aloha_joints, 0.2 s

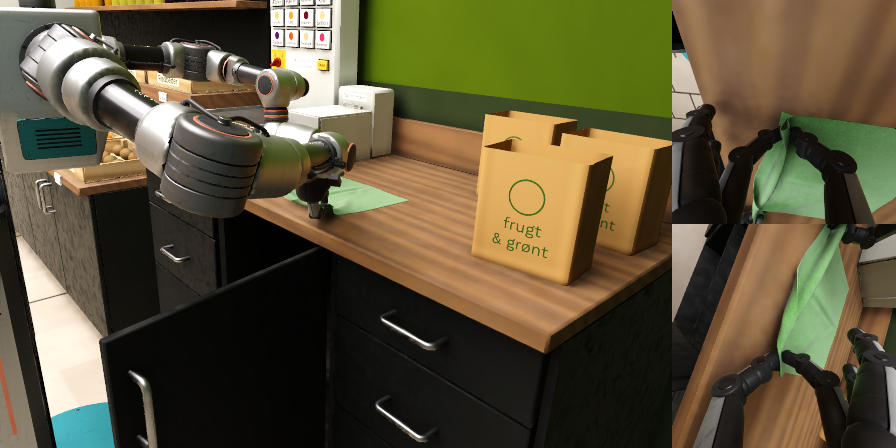R joints 47 72 -62 115 -101 35 172, 527 -242 911, 52 53 -67, 47 48 74, 0, tips 0 -13 146, 23 77 145, 0 4 148, -23 78 145. L joints 86 17 -96 83 -87 76 76, 526 -8 900, -4 -15 -99, 98 18 -7, 0, tips 0 13 146, 23 -82 143, 0 -4 148, -23 -82 143. Torso joints 679. Base. Camera 6 -1209 1264, 47 82 -34, 87 -49 2
[1.500, 0.298, -1.670, 1.449, -1.521, 1.324, 1.325, 0.00, 0.000, 0.013, 0.146, 0.023, -0.082, 0.143, 0.000, -0.004, 0.148, -0.023, -0.082, 0.143, 0.819, 1.259, -1.087, 2.014, -1.766, 0.616, 3.007, 0.00, 0.000, -0.013, 0.146, 0.023, 0.077, 0.145, 0.000, 0.004, 0.148, -0.023, 0.078, 0.145, 0.679, 0.000, 0.000, 0.000]

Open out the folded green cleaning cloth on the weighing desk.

[1.501, 0.299, -1.674, 1.468, -1.536, 1.316, 1.345, 0.00, 0.000, 0.006, 0.144, 0.023, -0.087, 0.140, 0.000, 0.004, 0.144, -0.023, -0.087, 0.140, 0.823, 1.261, -1.084, 2.017, -1.762, 0.622, 3.009, 0.00, 0.000, -0.004, 0.142, 0.023, 0.083, 0.143, 0.000, -0.010, 0.140, -0.023, 0.083, 0.142, 0.679, 0.000, 0.000, 0.000]
